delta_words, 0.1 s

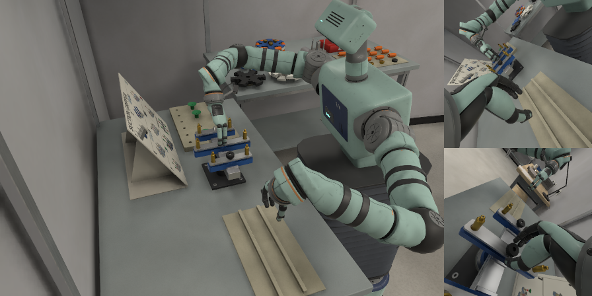R -21 621 916, -1 100 1, 14 1 -99, 33, tips 12 16 104, 18 62 105, 3 62 105. L 110 611 585, -1 100 0, 31 0 -95, 36, tips 13 -15 104, 18 -64 105, 3 -63 105. Base. Camera 750, -2 58 81, 100 3 0

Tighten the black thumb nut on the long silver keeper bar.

R right 1 down 1 near 1 ccw 23 tipright 1 open 1t500499500i500500500m500500500 L right 0 open 1t500500500
